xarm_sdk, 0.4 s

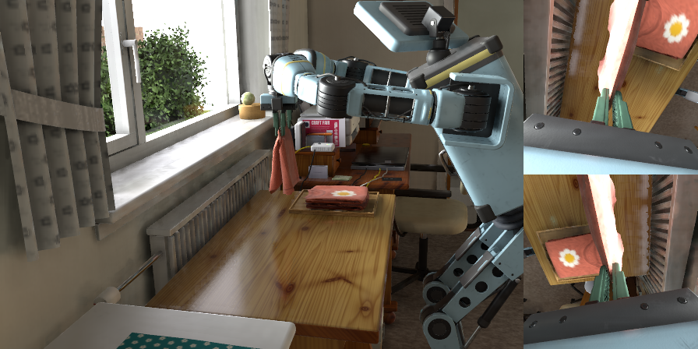R 601 -92 297, 0 1 -100, 100 5 0, 7. L 597 42 297, 0 -2 -100, -100 -4 0, 8. Base. Camera 260 1671 586, 23 -94 -25, -97 -23 -5
right.set_servo_cartesian([600.7, -92.2, 296.7, 180.0, -0.8, 92.9])
right.set_gripper_position(56)
left.set_servo_cartesian([596.7, 41.8, 297.2, -179.8, -1.2, -87.8])
left.set_gripper_position(60)
base.move(0.0, 0.0, 0.0)

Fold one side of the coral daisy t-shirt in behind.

right.set_servo_cartesian([601.1, -91.7, 296.7, 180.0, -0.8, 92.8])
right.set_gripper_position(38)
left.set_servo_cartesian([597.0, 42.3, 297.1, -179.8, -1.2, -87.9])
left.set_gripper_position(45)
base.move(-16.8, -47.8, -1.5)
